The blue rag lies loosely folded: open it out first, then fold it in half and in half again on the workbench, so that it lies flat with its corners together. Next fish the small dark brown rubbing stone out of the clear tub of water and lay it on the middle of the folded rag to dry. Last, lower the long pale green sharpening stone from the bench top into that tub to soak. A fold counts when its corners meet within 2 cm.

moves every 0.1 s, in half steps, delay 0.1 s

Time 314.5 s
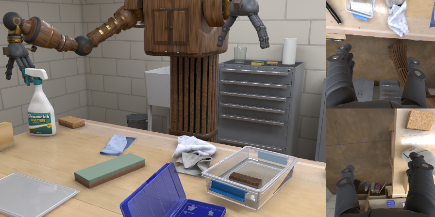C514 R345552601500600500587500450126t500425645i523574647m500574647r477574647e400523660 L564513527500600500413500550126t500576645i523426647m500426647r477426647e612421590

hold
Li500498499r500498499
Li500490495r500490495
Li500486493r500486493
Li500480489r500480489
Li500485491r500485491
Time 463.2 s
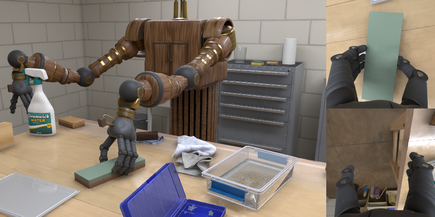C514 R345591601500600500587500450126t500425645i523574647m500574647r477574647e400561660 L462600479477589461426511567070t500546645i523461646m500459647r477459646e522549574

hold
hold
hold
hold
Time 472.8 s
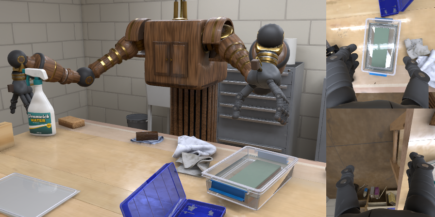C514 R345591601500600500587500450126t500425645i523574647m500574647r477574647e400561660 L566559471479588458421510560110t500565645i523437647m500437647r477437647e594553566

L500500500
hold
hold
hold
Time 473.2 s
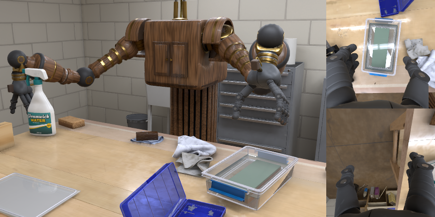C514 R345591601500600500587500450126t500425645i523574647m500574647r477574647e400561660 L566559471479588458421510560110t500565645i523437647m500437647r477437647e594553566

hold
hold
hold
hold
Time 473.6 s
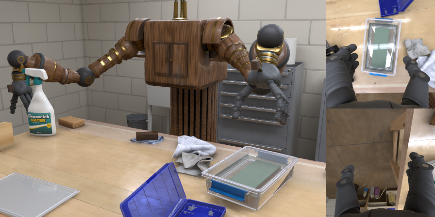C514 R345591601500600500587500450126t500425645i523574647m500574647r477574647e400561660 L566559471479588458421510560110t500565645i523437647m500437647r477437647e594553566

hold
hold
hold
hold
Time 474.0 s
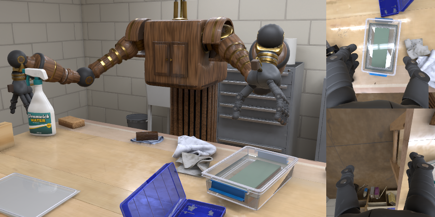C514 R345591601500600500587500450126t500425645i523574647m500574647r477574647e400561660 L566559471479588458421510560110t500565645i523437647m500437647r477437647e594553566

hold
hold
hold
hold
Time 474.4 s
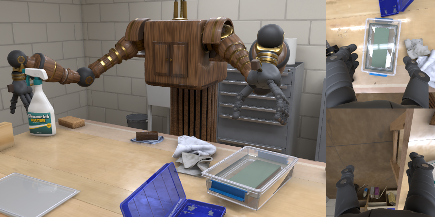C514 R345591601500600500587500450126t500425645i523574647m500574647r477574647e400561660 L566559471479588458421510560110t500565645i523437647m500437647r477437647e594553566

done
